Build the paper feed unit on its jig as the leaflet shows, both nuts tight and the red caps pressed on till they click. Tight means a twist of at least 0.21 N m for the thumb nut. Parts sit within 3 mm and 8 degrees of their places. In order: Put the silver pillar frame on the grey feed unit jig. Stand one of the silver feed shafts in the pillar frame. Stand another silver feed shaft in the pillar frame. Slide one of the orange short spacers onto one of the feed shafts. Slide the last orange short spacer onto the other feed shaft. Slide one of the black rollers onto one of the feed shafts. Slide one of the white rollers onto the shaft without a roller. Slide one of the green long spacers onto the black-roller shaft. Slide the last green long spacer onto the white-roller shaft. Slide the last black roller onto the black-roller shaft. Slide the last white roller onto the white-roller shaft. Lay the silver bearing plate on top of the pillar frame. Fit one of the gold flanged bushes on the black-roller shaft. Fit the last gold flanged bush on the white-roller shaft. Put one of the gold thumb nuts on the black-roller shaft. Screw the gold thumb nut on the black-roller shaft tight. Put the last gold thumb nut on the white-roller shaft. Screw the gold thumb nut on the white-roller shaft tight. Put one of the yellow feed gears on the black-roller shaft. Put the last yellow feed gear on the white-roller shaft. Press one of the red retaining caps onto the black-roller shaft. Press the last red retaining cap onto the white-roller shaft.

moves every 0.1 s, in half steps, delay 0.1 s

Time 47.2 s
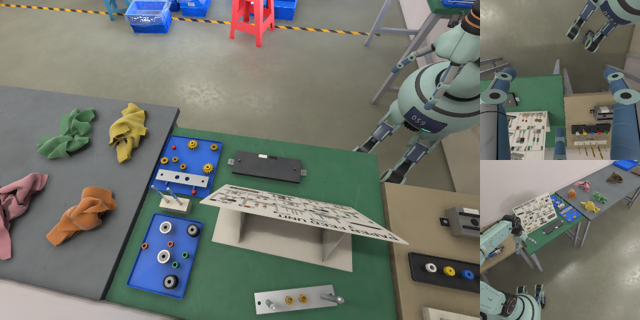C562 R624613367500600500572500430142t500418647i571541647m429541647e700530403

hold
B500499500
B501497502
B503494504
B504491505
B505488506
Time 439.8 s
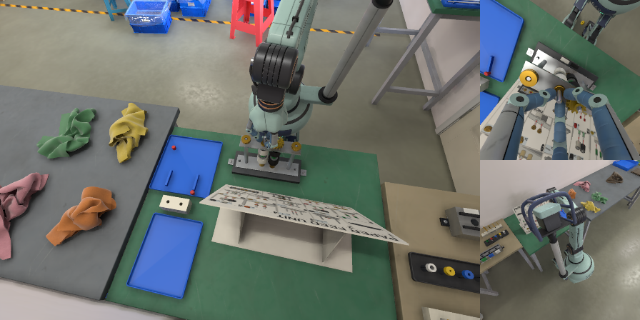C562 R516638338500600500598500482014t500484646i513508647m487507646e544567420

hold
hold
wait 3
Rt500506500i496497500m505497500
hold
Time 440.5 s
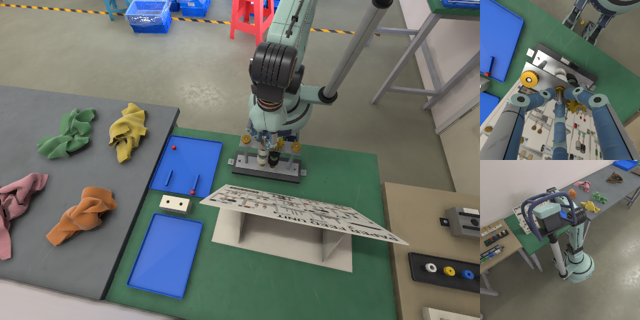C562 R516638339500600500598500482015t500484647i513508647m486508647e544567420

Rt500506500i496497500
Rt500506500i495497500m505497500
Rt500501500i497499500m505497500
Rt500503498i497498498m503498498
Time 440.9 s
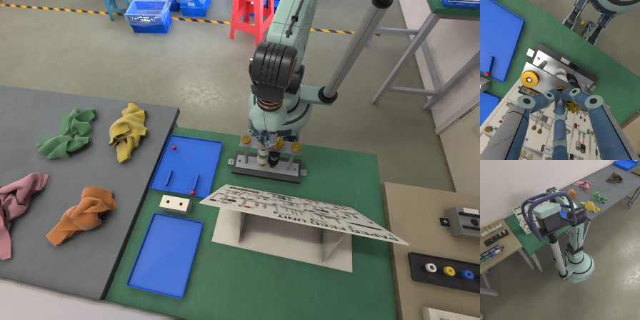C562 R516638339500600500598500482005t500490648i510505648m491505648e544567420

Rt500506496i493496495m507496495
Rt500510495i489494493m510494493
Rt500510495i488493493m511494493
hold
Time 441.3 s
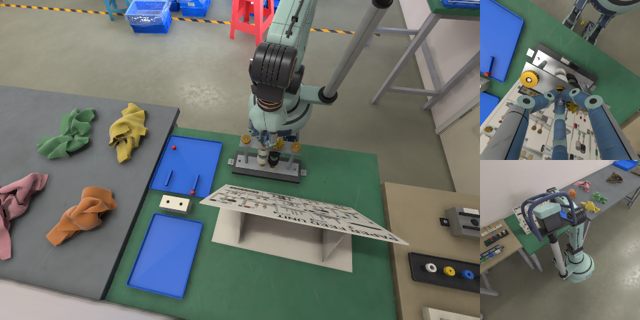C562 R516638339500600500598500482003t500491647i509505647m492504647e544567420

hold
hold
hold
R500496500
R500494500
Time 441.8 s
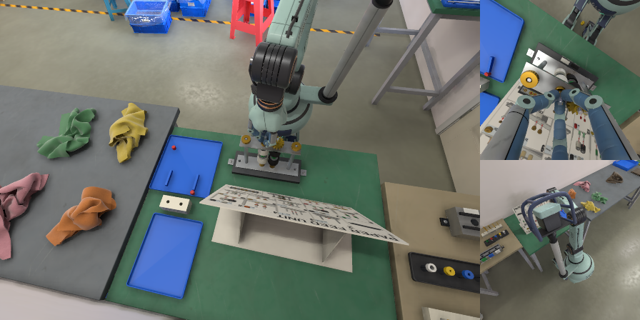C562 R516638339500600500598500482003t500491647i509505647m492504647e544567420

R500494500
R502492501
R502490501
R502490501
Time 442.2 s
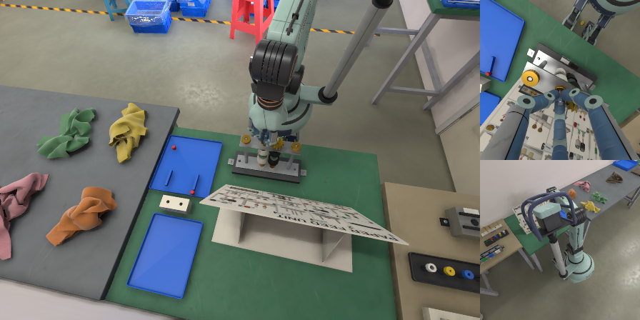C562 R516636339500600500598500482003t500491647i509505647m492504647e544567421

R500492500
hold
hold
hold
hold
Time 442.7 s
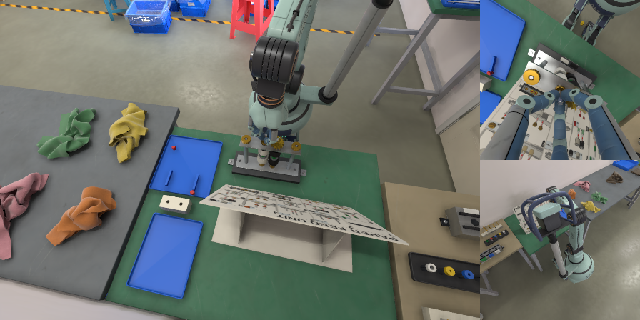C562 R516635339500600500598500482003t500491647i509505647m492504647e545567421

hold
R497496500
R497492500
R500492500
R500490500
R498488499
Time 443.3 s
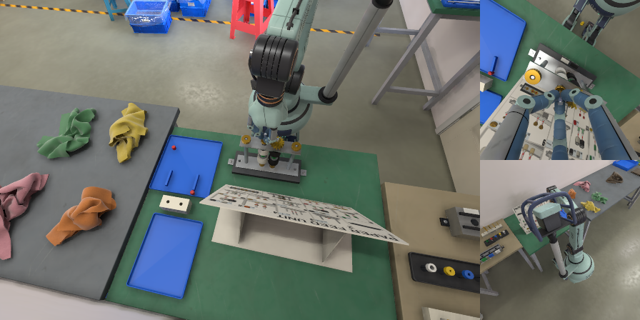C562 R515634339500600500598500482003t500491647i509505647m492504647e545567421

R498488499
R500488500
R502486501
R502484501
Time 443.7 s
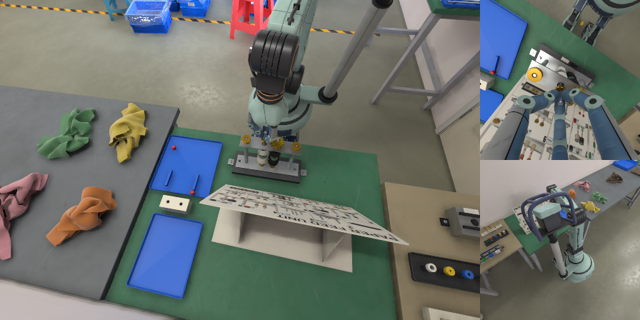C562 R515632339500600500598500482003t500491647i509505647m492504647e545567421

R500482500
R500480500
R500480500
R500480500i490492493m511495493
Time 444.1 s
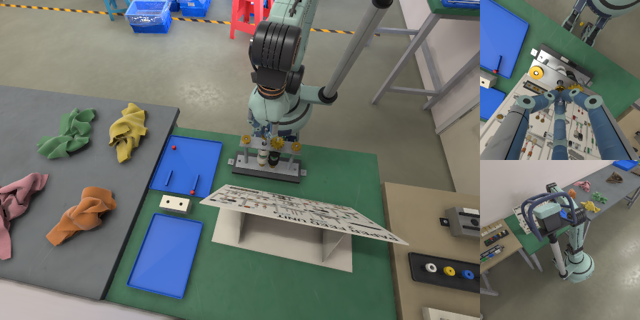C562 R515628339500600500598500482003t500491647i509505647m492504647e545567421

R500480500
R500480500
R500482500
R500486500
